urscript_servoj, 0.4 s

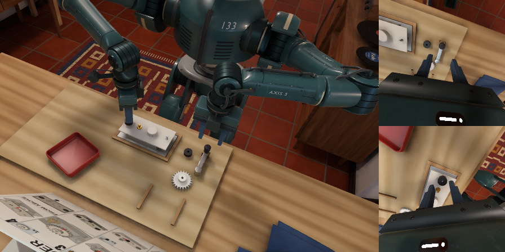R joints 121 33 -117 113 -69 73 126, 402 -119 94, 0 -1 -100, -82 -57 0, 35. L joints 111 41 -98 114 106 -89 75, 397 138 130, 0 0 -100, -6 100 0, 45. Torso joints 359. Base. Camera 875 207 737, -62 -17 -77, -39 91 11
servoj([2.1088, 0.5754, -2.0455, 1.9642, -1.2055, 1.2731, 2.1942]) # right
rq_move(173) # right
servoj([1.9326, 0.7142, -1.7158, 1.9847, 1.8552, -1.5471, 1.3036]) # left
rq_move(151) # left
set_torso([0.359])
set_base([0.000, 0.000, 0.0000])

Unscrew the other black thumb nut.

servoj([2.0960, 0.5771, -2.0590, 1.9752, -1.2276, 1.2507, 2.2271]) # right
servoj([1.9312, 0.7206, -1.7081, 1.9856, 1.8559, -1.5560, 1.2525]) # left
